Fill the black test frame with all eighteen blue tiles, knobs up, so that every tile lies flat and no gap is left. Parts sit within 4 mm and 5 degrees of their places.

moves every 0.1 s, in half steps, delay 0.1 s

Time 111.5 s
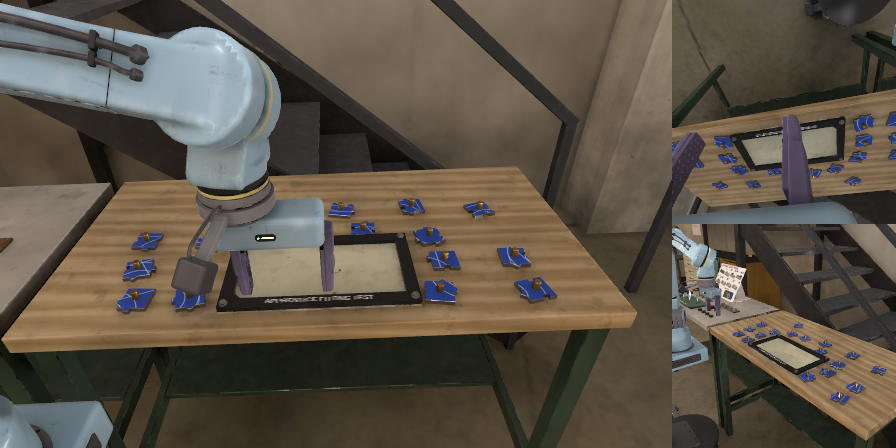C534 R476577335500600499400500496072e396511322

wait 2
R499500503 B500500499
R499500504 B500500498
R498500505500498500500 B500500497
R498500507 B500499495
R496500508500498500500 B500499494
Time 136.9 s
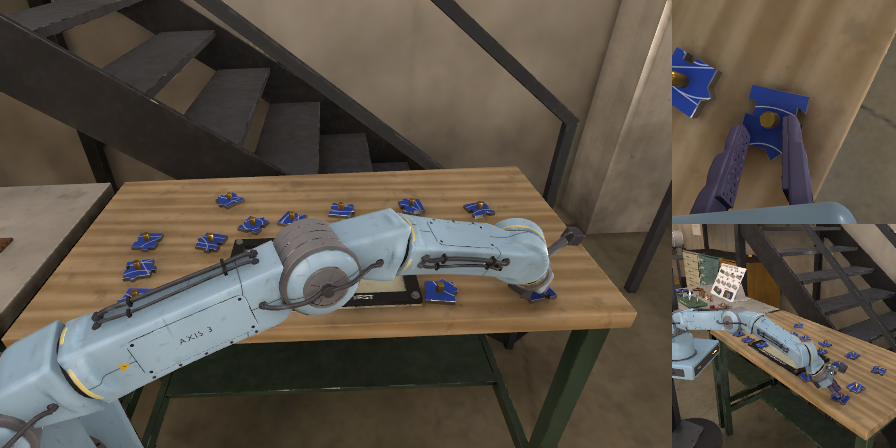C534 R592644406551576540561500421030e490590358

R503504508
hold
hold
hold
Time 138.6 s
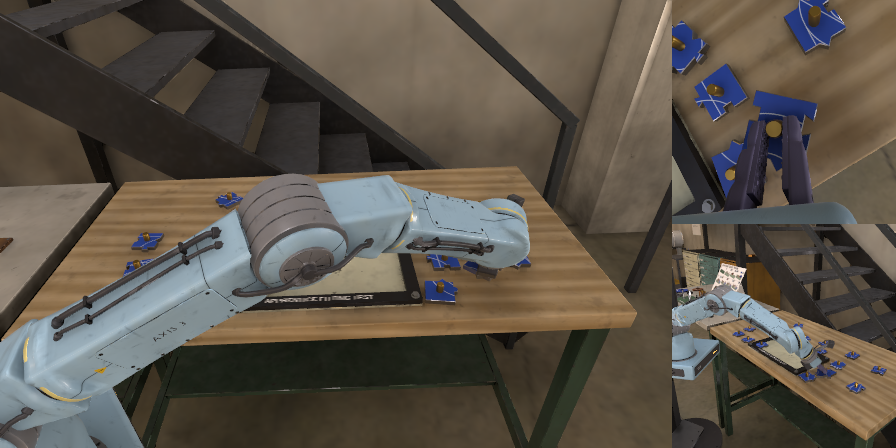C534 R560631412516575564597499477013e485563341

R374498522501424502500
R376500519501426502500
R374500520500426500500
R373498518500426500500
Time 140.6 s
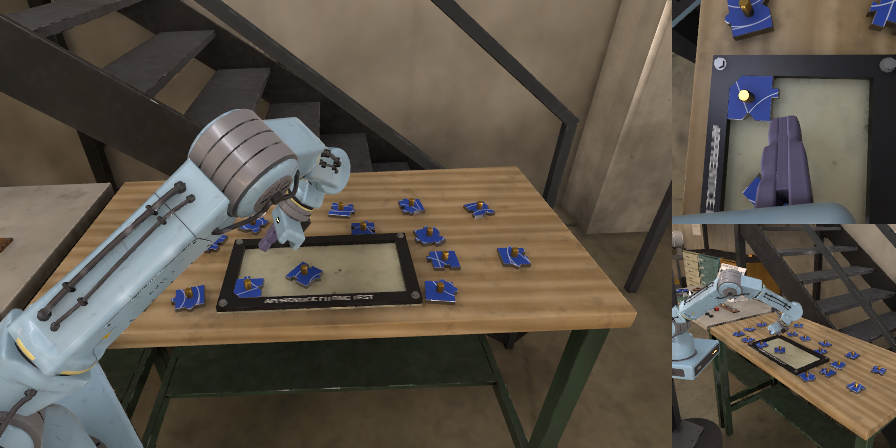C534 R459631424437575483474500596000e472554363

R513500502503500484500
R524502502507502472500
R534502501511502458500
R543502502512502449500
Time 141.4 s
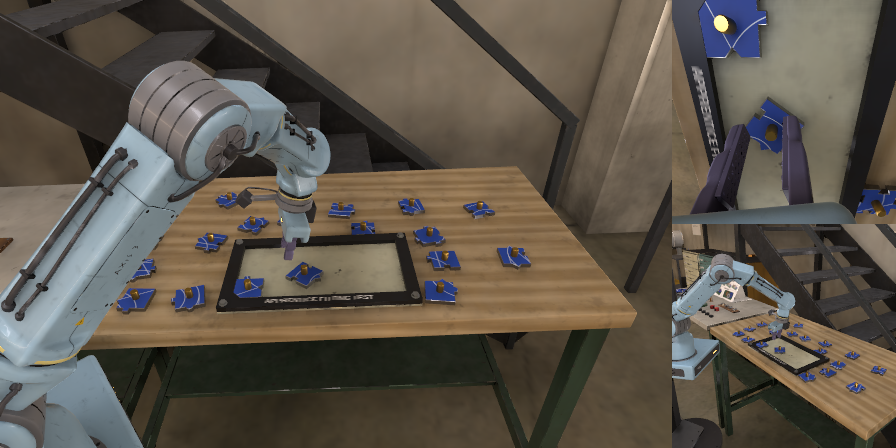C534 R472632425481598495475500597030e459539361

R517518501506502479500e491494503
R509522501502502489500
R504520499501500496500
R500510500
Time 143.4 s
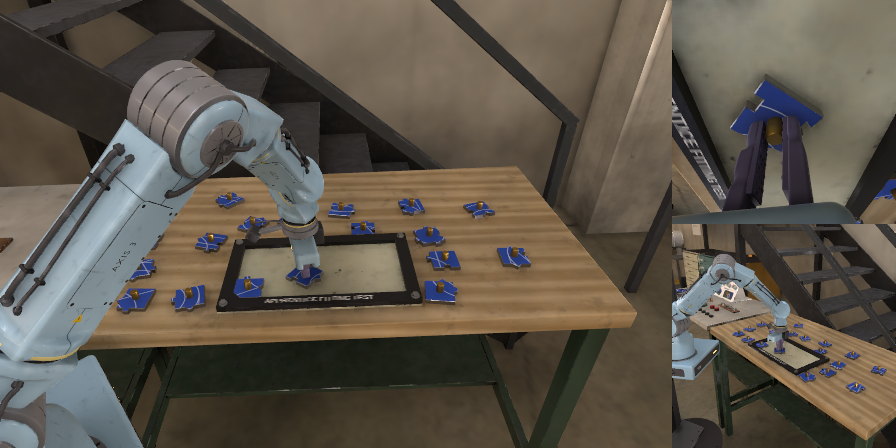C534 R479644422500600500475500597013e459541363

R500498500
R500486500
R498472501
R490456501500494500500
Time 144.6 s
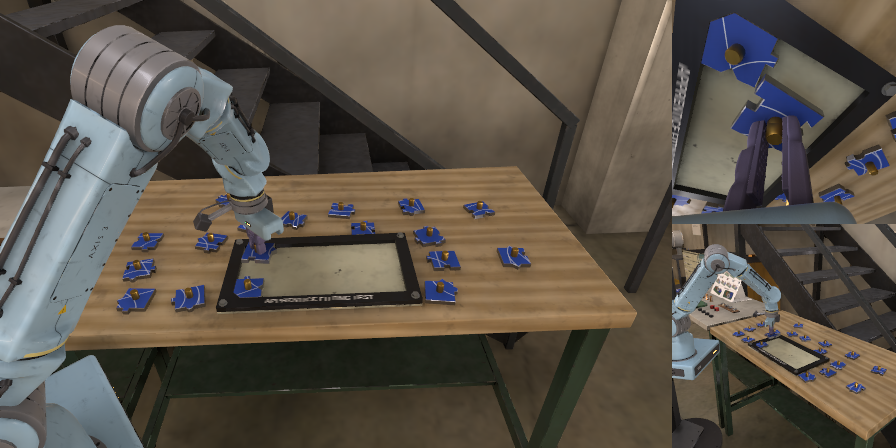C534 R453632426501600499426501567013e449532361

R482538502501488502500
R494538500
R498528501
R500514500
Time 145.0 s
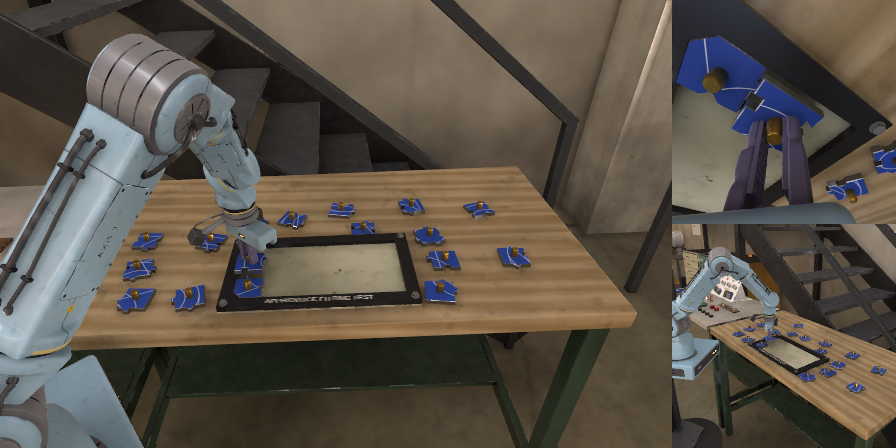C534 R450639426500600499422500563013e451534364

R502504499
hold
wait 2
R500500500
R503502501
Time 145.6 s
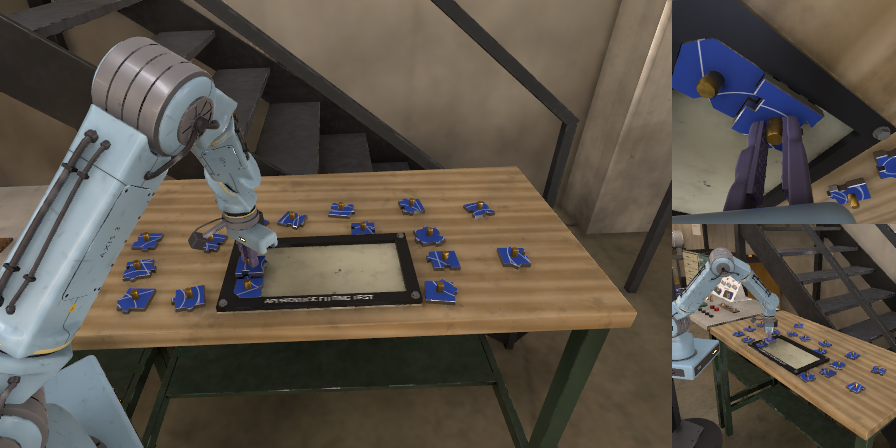C534 R451641426500600499422500563013e451535365

R503506501
R500508500
R500508500
R500508500
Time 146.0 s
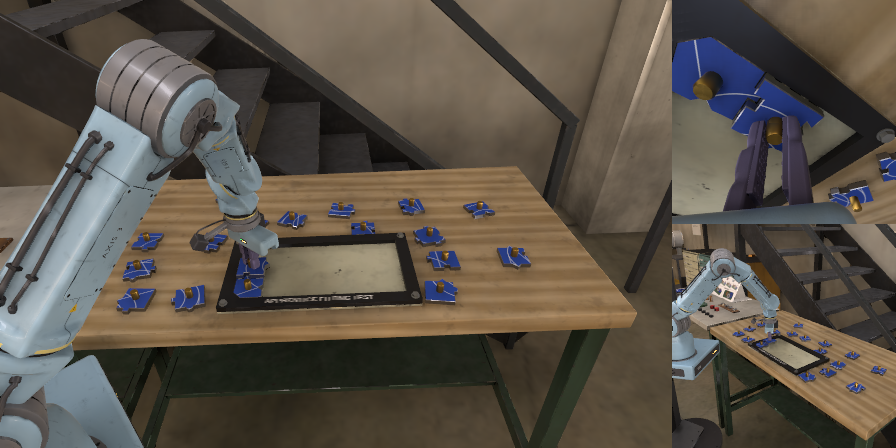C534 R451642426500600499422500563013e452536366

R498510501
R497508499
R499504498
hold
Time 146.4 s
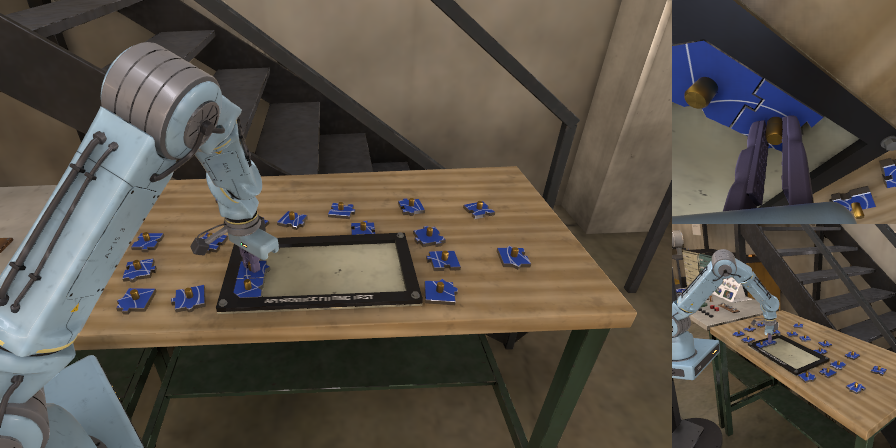C534 R451644426500600500422500563013e452537367

hold
R500498500500500500500
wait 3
R500500500500500500514
R500500500500500500508
hold
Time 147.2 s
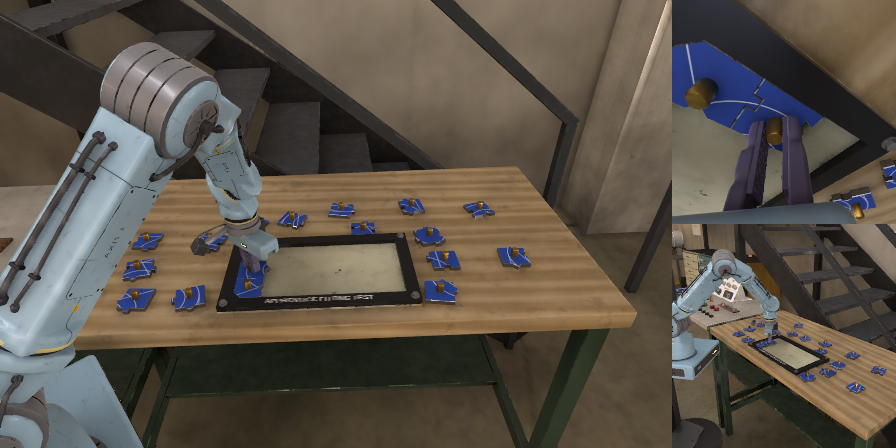C534 R451644426500600499422500563015e452537367

hold
R500496500500500500509
R496486501
R497474503
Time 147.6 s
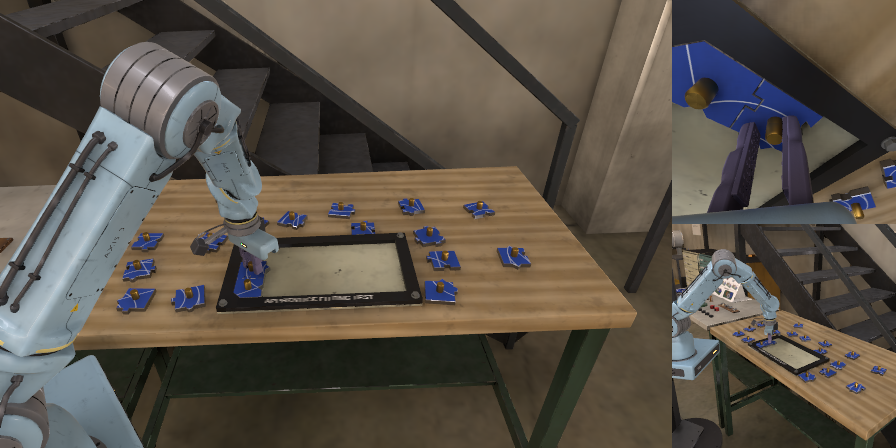C534 R451644426500600499422500563026e451536366

R499464503
R504464501498504501500
R517476501497514503500
R539490502497528503500
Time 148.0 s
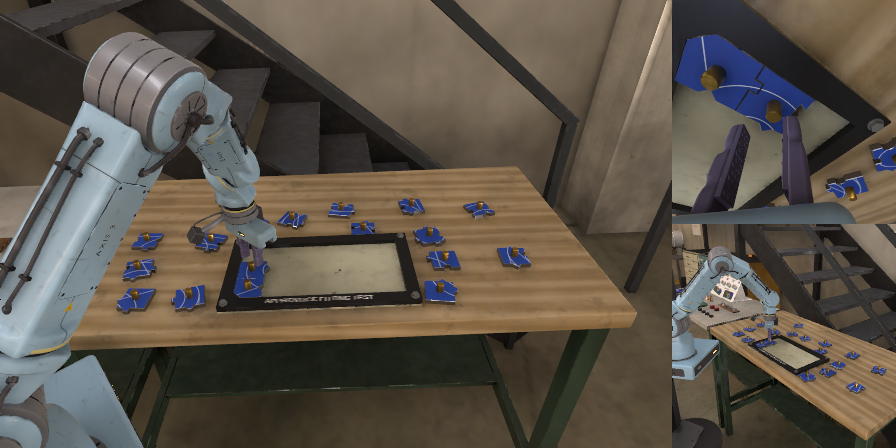C534 R451637426500600499423501564030e449534364

R566498501494546506500
R585498503493560511500
R601500504494570513500
R608500501494578515500e551542495
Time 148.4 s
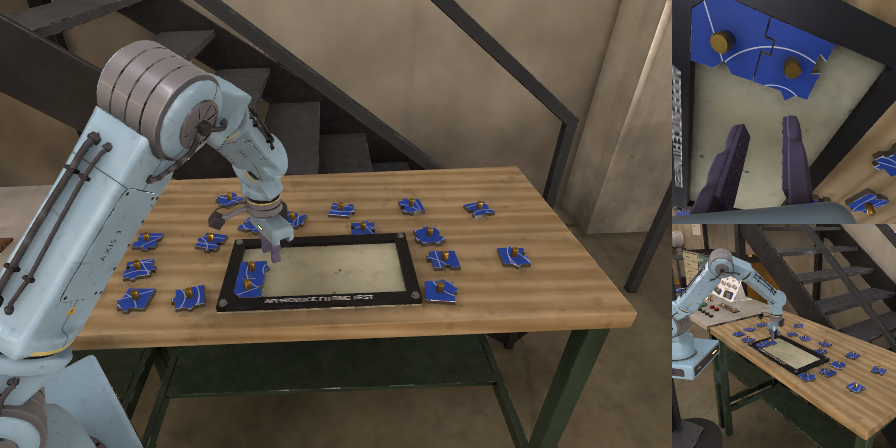C534 R464635427494600496447500585030e454537364

R610500501497580516500e554544492
R610500501499578515500e551544493
R611500502501578515500
R608502501505576515500
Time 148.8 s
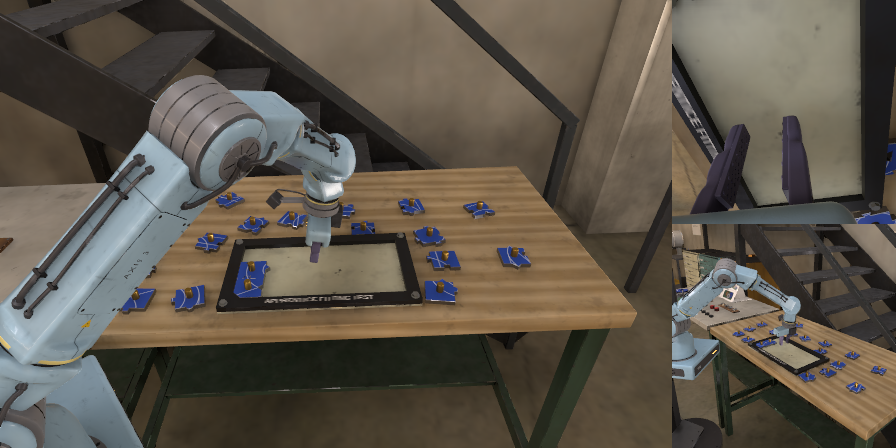C534 R488635427482598500505501600030e465546363

R609500499507578515500
R609500497509578514500
R609500499510578511500
R611500498512578511500
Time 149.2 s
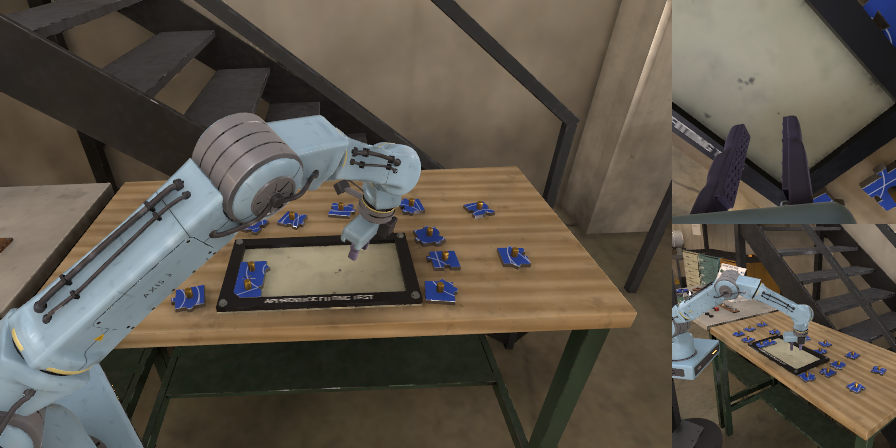C534 R511635427476596517560500580030e474556361

R609500499513578508500e532542483
R607502497515578506500e528538484
R606506496514578504500e524536490
R596510497513570502500
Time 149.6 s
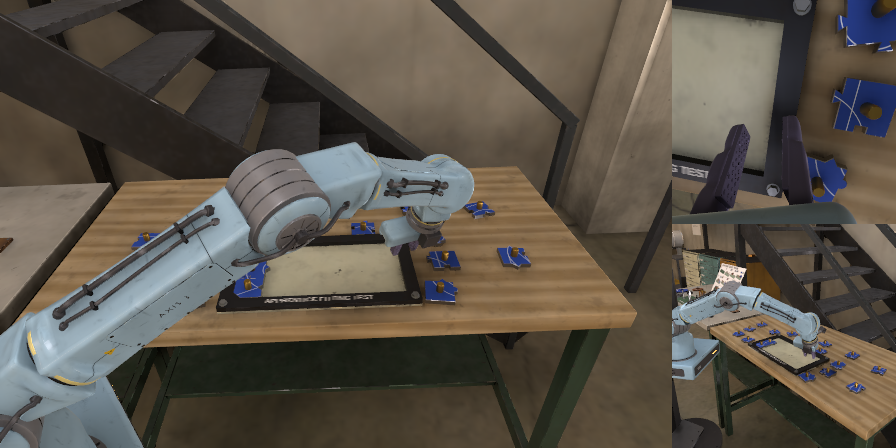C534 R538636427489591539597500525030e482567358

R582514498513558500500
R558514497510544499500
R534512499506526498500
R515508501501510497500
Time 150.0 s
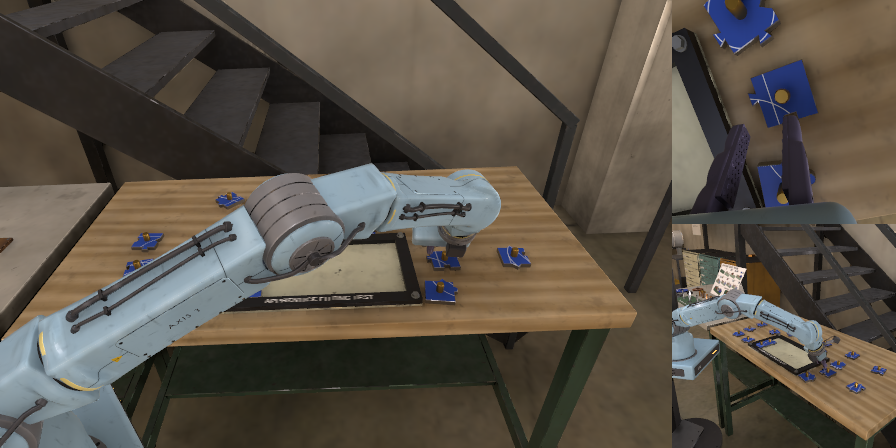C534 R553638426505588547599501488030e485572358

hold
hold
R500500500500500500500
hold
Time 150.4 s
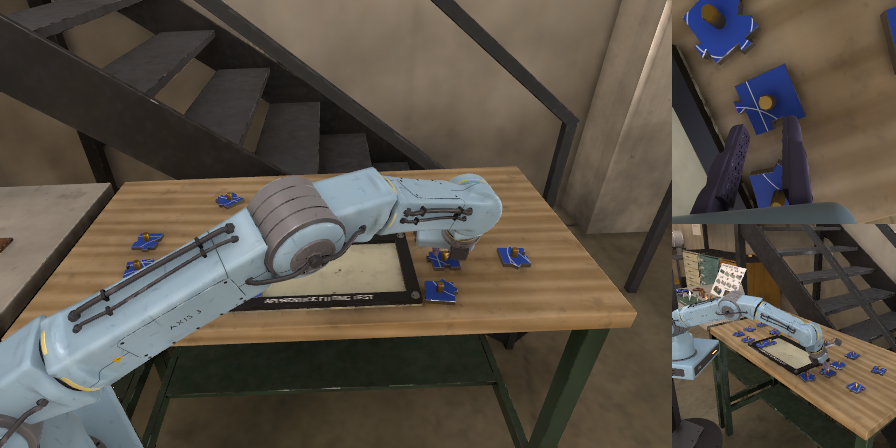C534 R555639426508588547599500483030e485573359

hold
R496510508
R495520516
R497526522
R499522522
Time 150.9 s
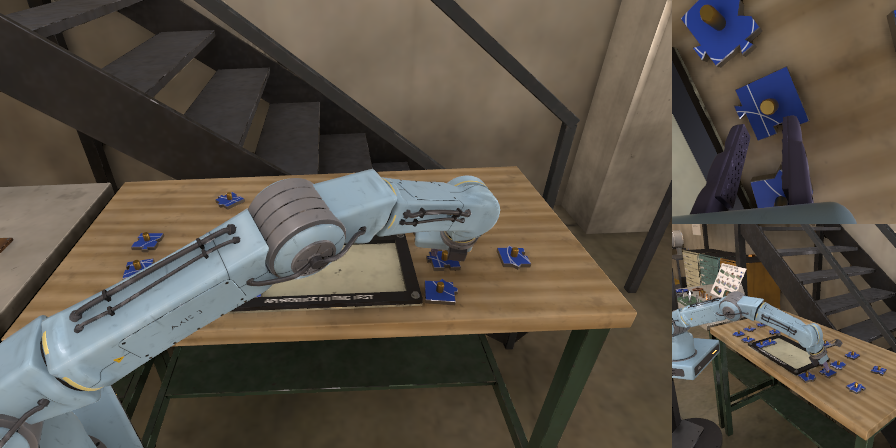C534 R554642429508588547599500483030e485576361

R499516515
R497512510502500499470
hold
hold
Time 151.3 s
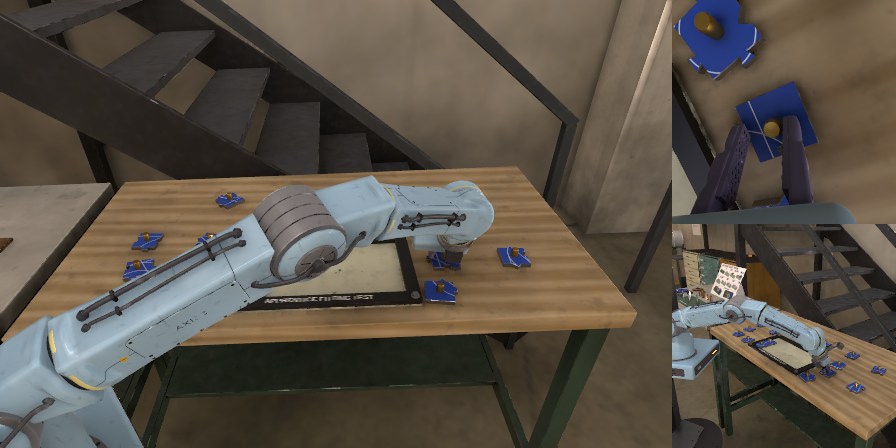C534 R554645432508588548599500483027e485578362

R501500502
hold
hold
R500498500
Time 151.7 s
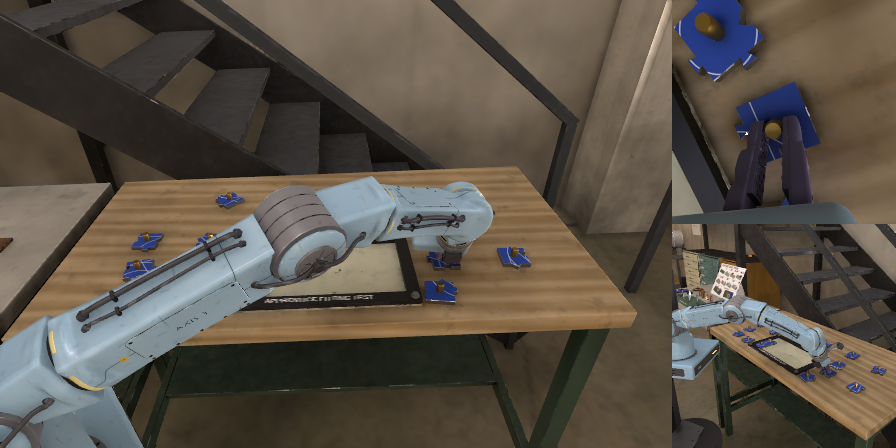C534 R554645432508587548599500483013e485578362

R500486500
R498472501
R490454501500496500500
R475446502500490500500
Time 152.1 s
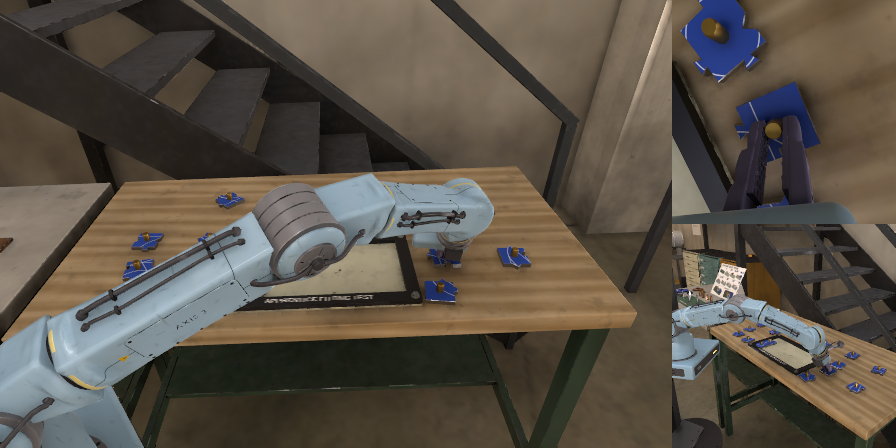C534 R553641432508587548599500483013e484575362

R449452505500478500500
R422464507500466500500
R398480511500454500500
R384492512500448500500
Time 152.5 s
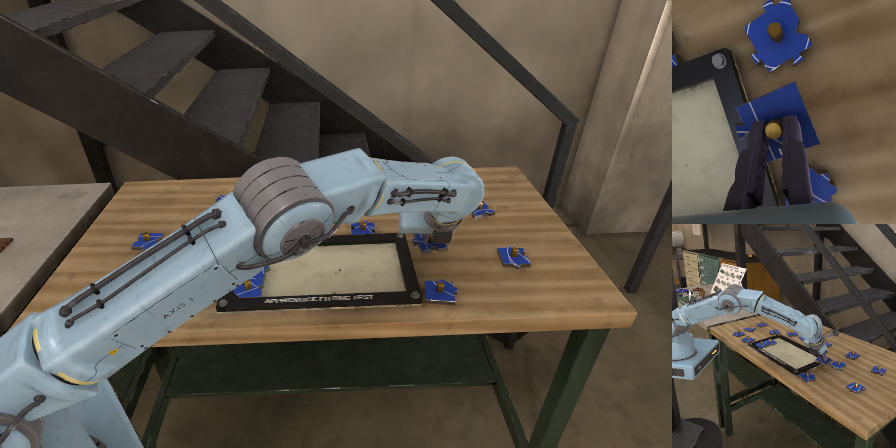C534 R540633433499587548600500504013e480563359

R377498512498446501500e483460481
R373498512498444501500
R373498512500444500500
R373498512500444500500
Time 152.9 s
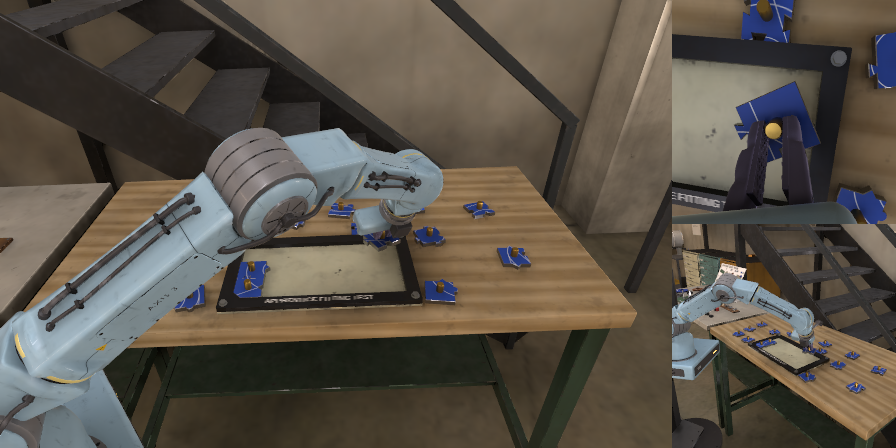C534 R517632435482588544592500538013e477556356

R371500512498444501500
R373500512498444501500
R371500512499442503500
R373498512501444502500
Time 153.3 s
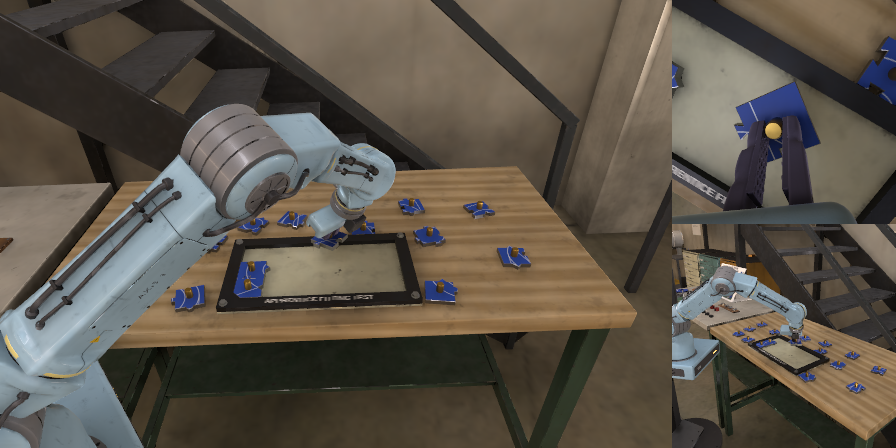C534 R486632438464588531565500576013e470549359

R374498509500446500500e479490524
R379498510500448500500e478494529
R401502506498456501500e481498530
R425508504498466501500
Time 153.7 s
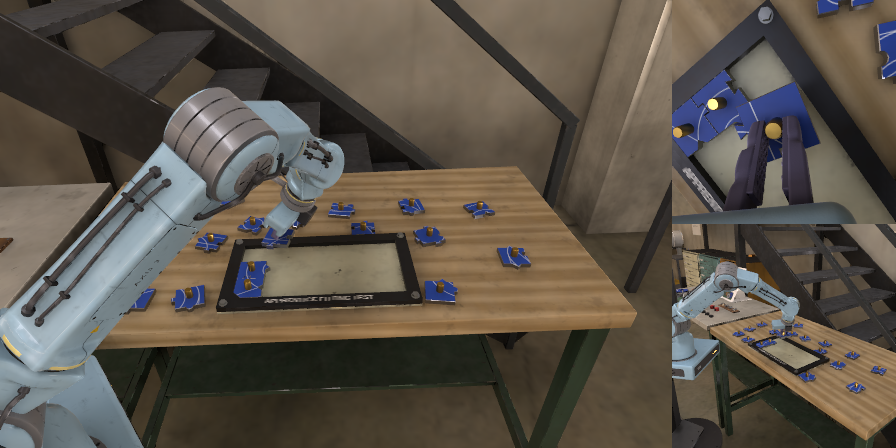C534 R460632440454588514530501595013e465548365

R453518503500480500500
R478528503500490500500
R494530500
R500524500
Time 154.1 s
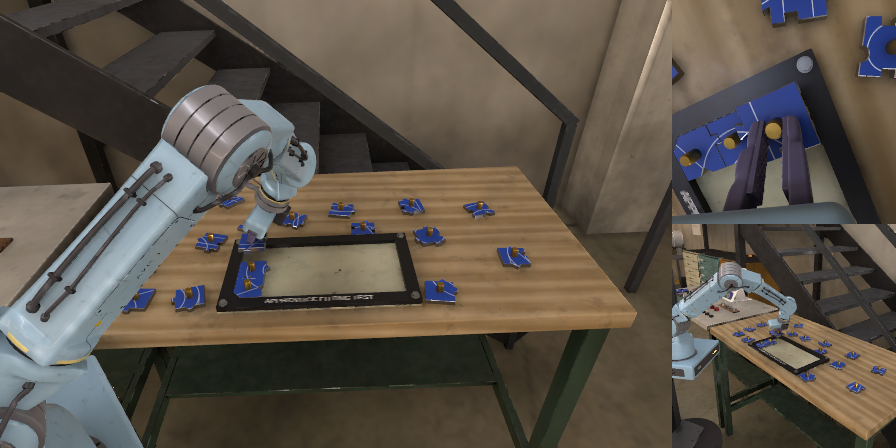C534 R451636441453588507517501599013e464549368

R500510500
R500502500
hold
hold
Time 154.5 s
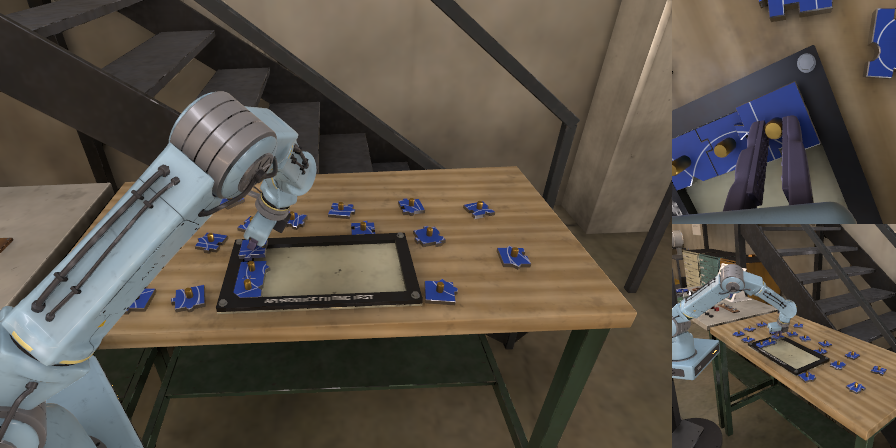C534 R451640441453588507516501599013e465551369

hold
R503500501501500497500
R505502502502500495500
R505506502
R502508499
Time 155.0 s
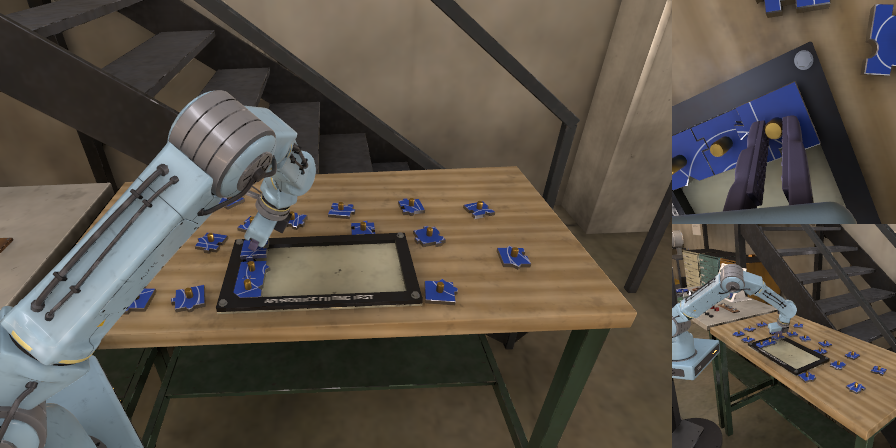C534 R452641441455589508516500599013e465551369

R500510500
R500510500
R498514501
R500500500500500500500
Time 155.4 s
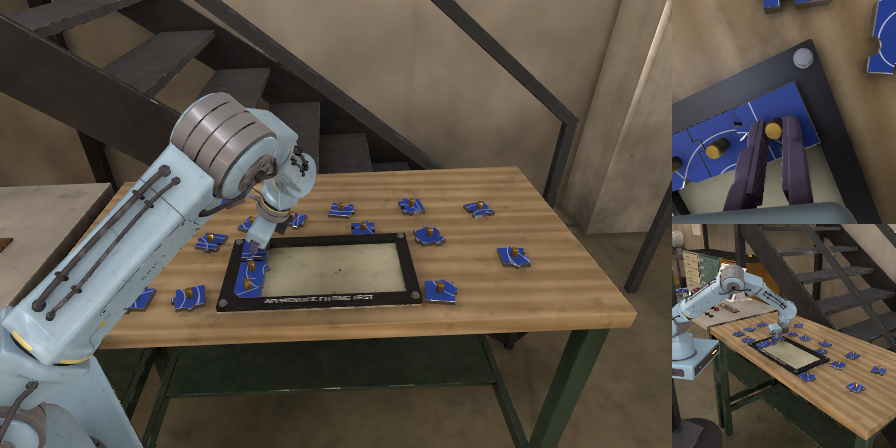C534 R452642441454589507516500599013e465552370

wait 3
R501498502
hold
hold
R500496500
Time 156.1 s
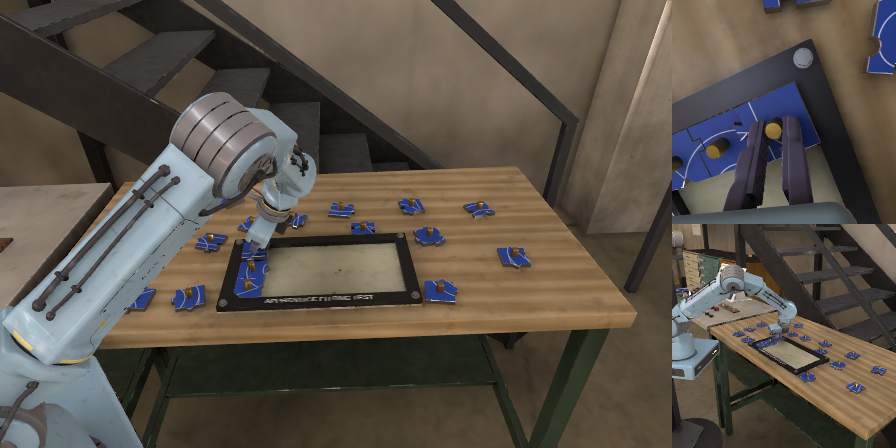C534 R452642441455589507516500599013e465551370

R500494500
R502494499500502500500
R502496499500504500500
R501500497500504500500
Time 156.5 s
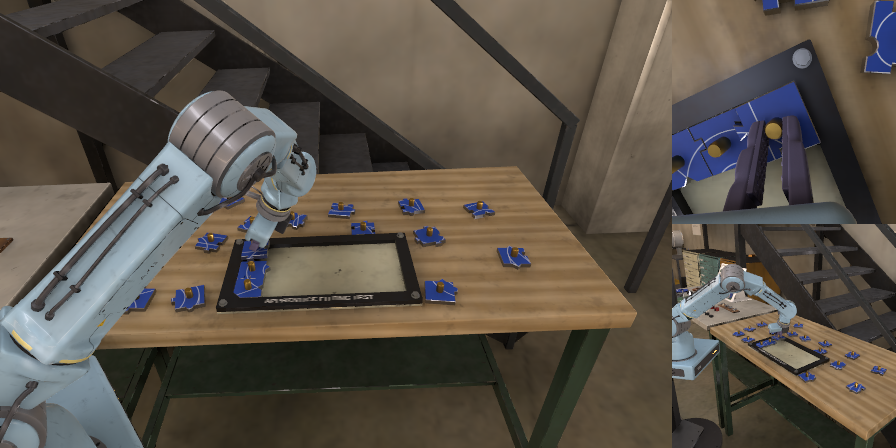C534 R452641441455589508517500598013e465551369

R499506498
R500508500
R500510500
R500510500
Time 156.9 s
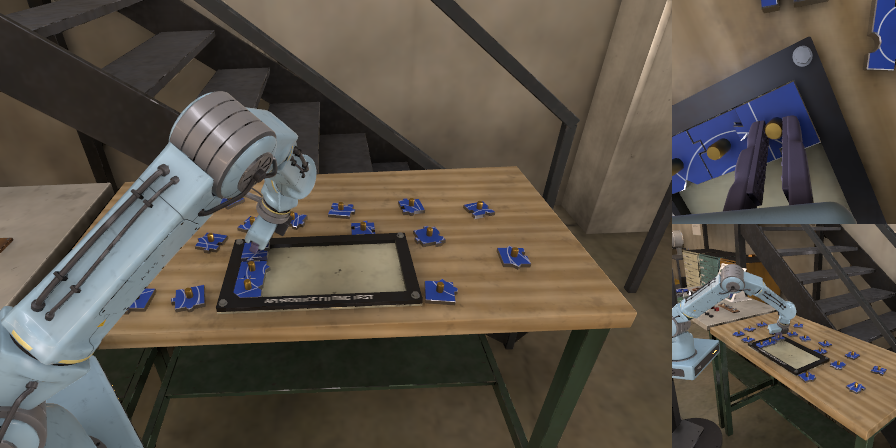C534 R452642441455589508519500598013e465551369

R498510501
hold
hold
R501502502500500500514
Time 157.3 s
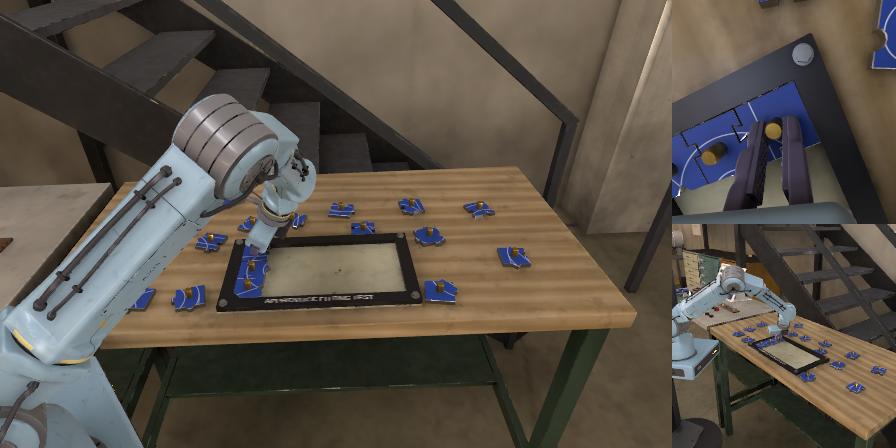C534 R452644441455589508519500598013e466552370

R501502502500500500508
hold
hold
R499500498500500500509
R500492500
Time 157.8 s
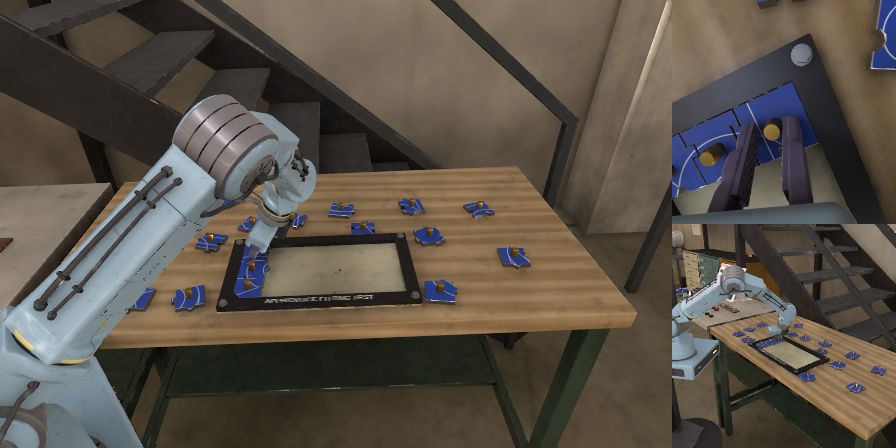C534 R452644441455589508519500598021e466552370

R501478504
R501468504
R501460502
R513466502501508502500
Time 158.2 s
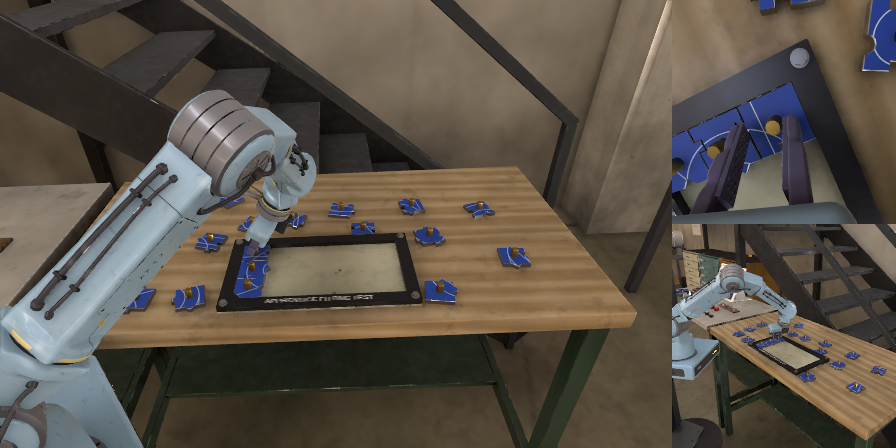C534 R452640442455589508519500598030e464550369

R530482502501516502500
R560494503501530504500
R589498506502546506500
R615498507504558505500e534518469
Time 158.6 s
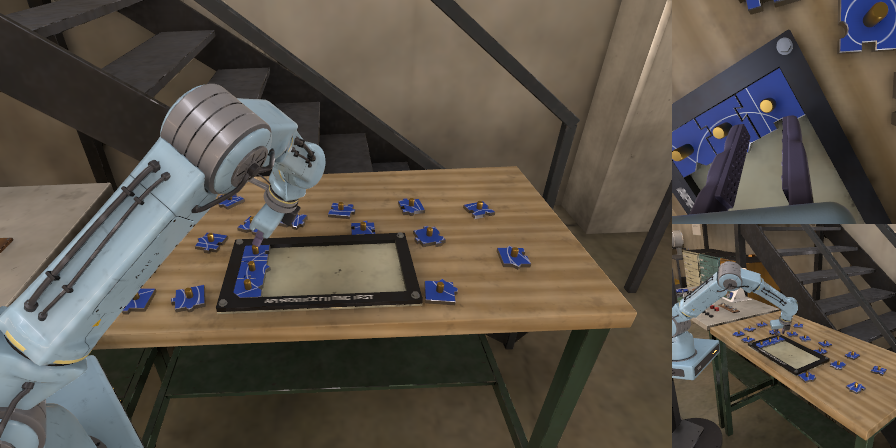C534 R458635442455588515531500595030e465548366

R627500507504564507500
R631500506504568507500
R632500508506568504500
R629500507506568504500
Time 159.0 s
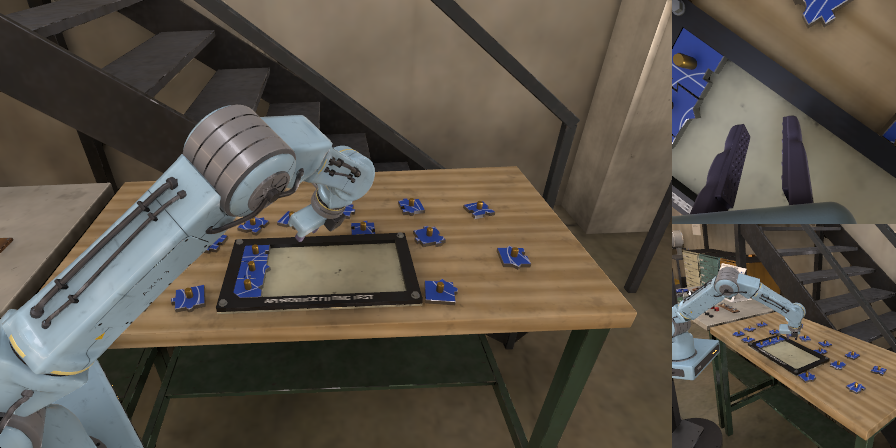C534 R489635444466585539576500565030e473554360

R631500506508568504500
R633500505508570504500
R633502505507570502500e516528505
R629504507508568499500
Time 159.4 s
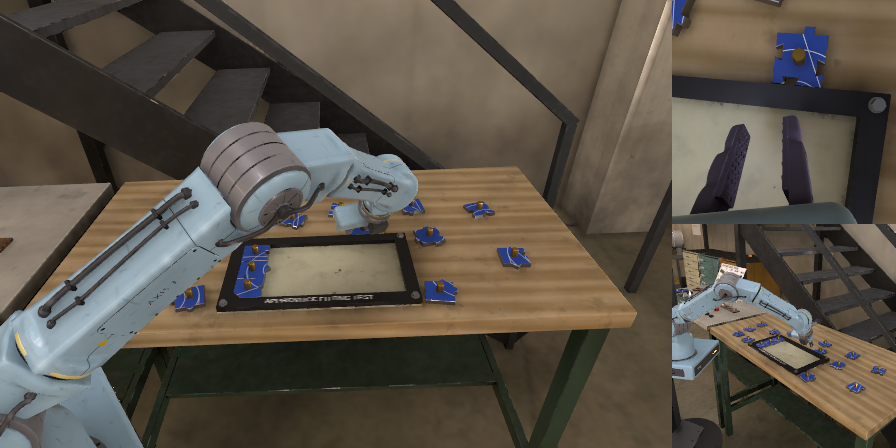C534 R514635445485583554597501526030e476557360

R624508504508566499500
R609512505506560500500
R586516505506546498500
R556516504503532497500
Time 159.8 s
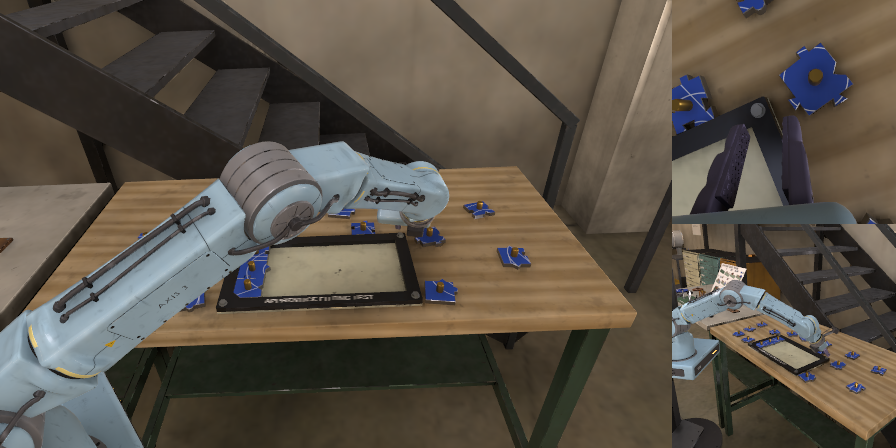C534 R543637446515580559596501474030e478567366

R530514502501518497500
R510508503
hold
R500502500
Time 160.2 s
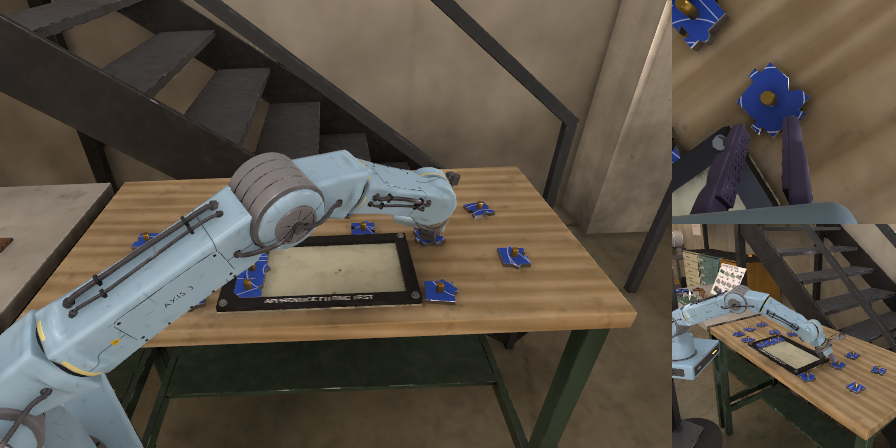C534 R549639447523579557593500463030e478570368

R500500500500500500500
R500500500
hold
R501506508
R505514520
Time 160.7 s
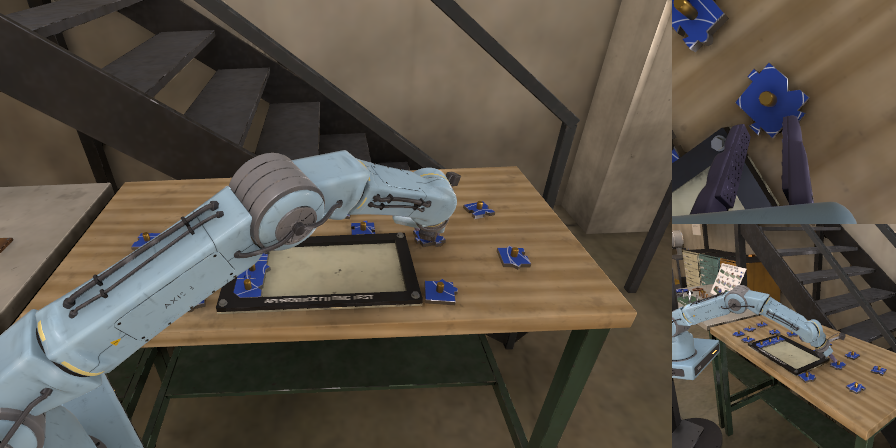C534 R549639447523579557593500463030e478570368

R505522526
R505522526
R505518521
R501514516500500500470
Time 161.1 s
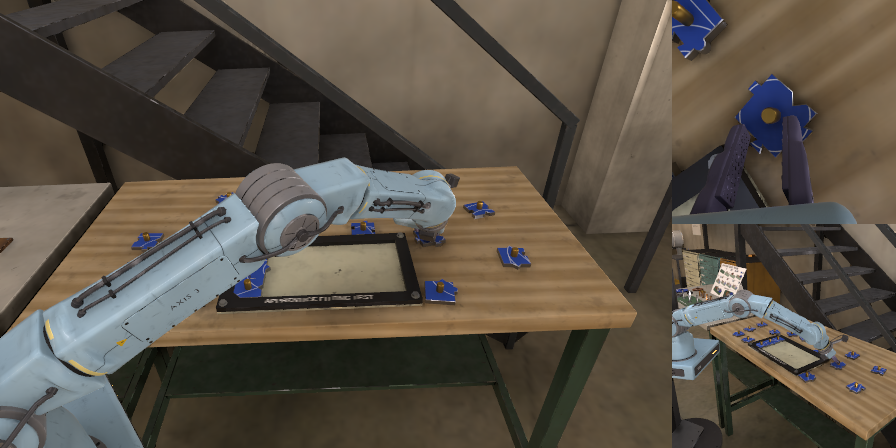C534 R550643452523579557593500463030e479576373

R501506508
hold
hold
R500502500
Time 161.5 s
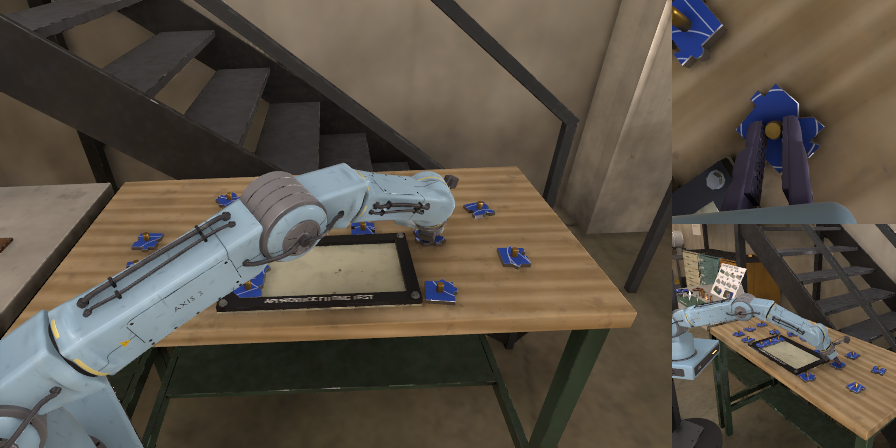C534 R550645454523579557593500463013e479579375

hold
hold
R500492500
R500480500
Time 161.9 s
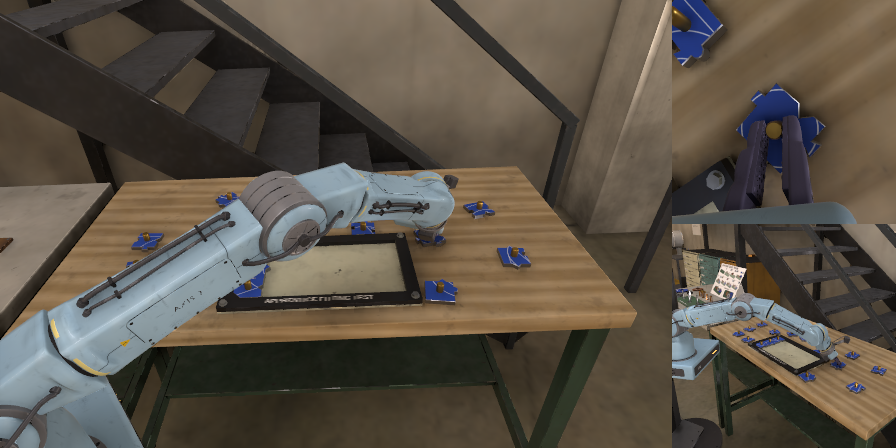C534 R550645454523579557593500463013e478579375

R496460499502496499500
R489444498502488499500
R474446492500474500500
R458460487499456498500
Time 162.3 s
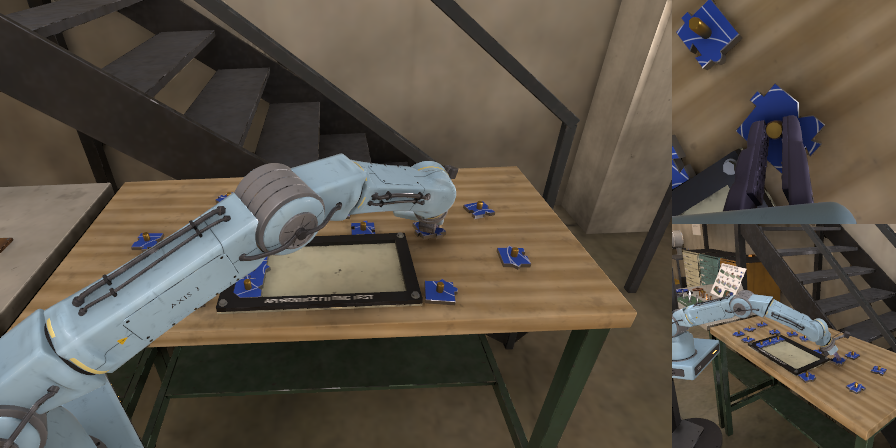C534 R549637454521578559594500467013e478575373

R439474483500438500500
R428488480500428500500
R419498479502420499500e519506468
R416498478502418499500e516514480
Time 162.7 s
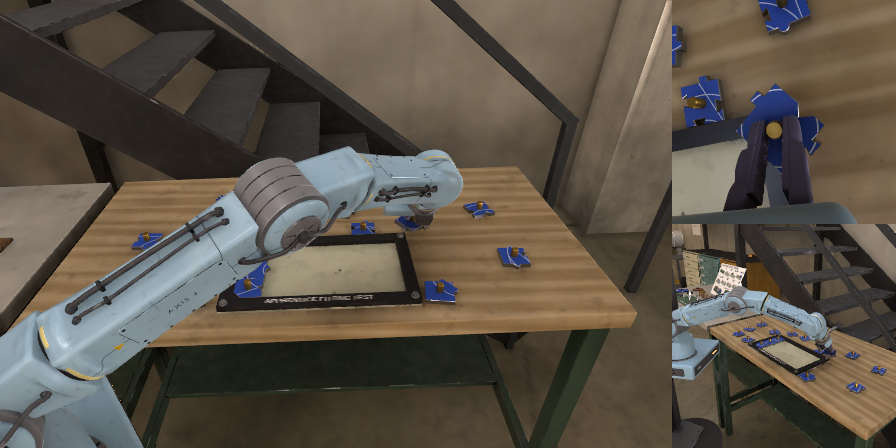C534 R534632450491579561599500516013e481571364

R416498478500418500500e509518497
R416500478500420500500
R414502477500418500500
R414500477500418500500
